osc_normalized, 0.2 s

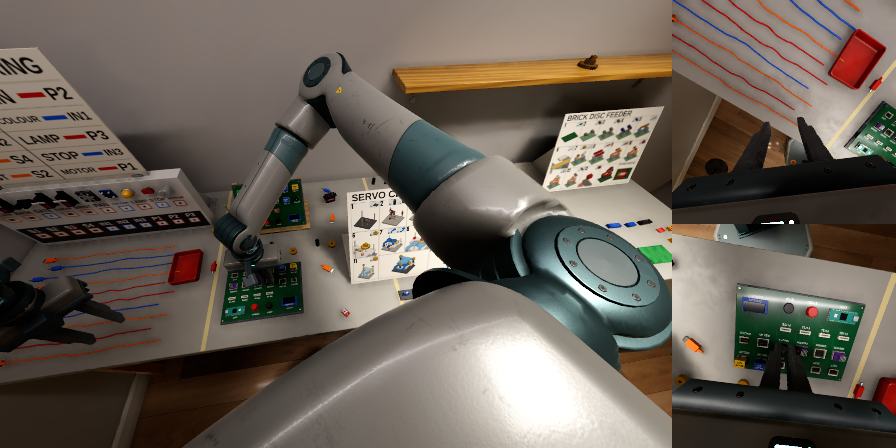R 450 -8 41, 0 0 -100, 42 91 0, 10. L 505 355 127, 0 0 -100, 27 -96 0, 50. Base. Head -33 54. Camera 118 -38 693, 49 -32 -81, -55 -84 0

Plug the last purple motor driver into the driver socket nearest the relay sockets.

[0.000, 0.010, -0.002, 0.000, 0.000, 0.000, 1.00, 0.000, 0.000, 0.000, 0.000, 0.000, 0.000, 0.22, 0.000, 0.000, 0.000, 0.000, 0.000]
